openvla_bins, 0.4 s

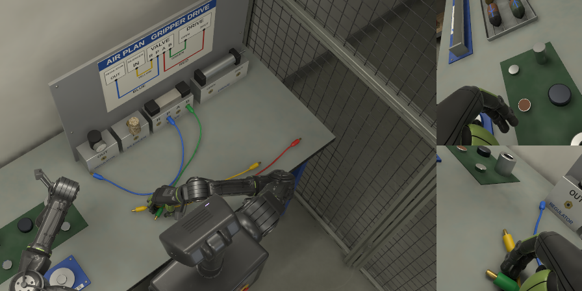R -203 234 1957, -18 60 78, -92 -39 9, 30, tips 15 25 124, 24 70 125, 6 70 125, -10 40 66, -21 39 59. L -531 240 1793, -5 22 97, 65 -74 20, 30, tips 15 -24 124, 24 -69 125, 6 -69 125, -10 -40 66, -21 -39 60. Base. Camera 1856, 6 -48 -88

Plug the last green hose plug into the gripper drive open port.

128 123 132 127 132 136 53 128 135 128 128 122 128 128 122 128 128 128 128 128 128 128 128 128 128 128 128 128 79 128 128 128 128 128 128 128 128 128 128 128 128 128 128 128 128 128 128
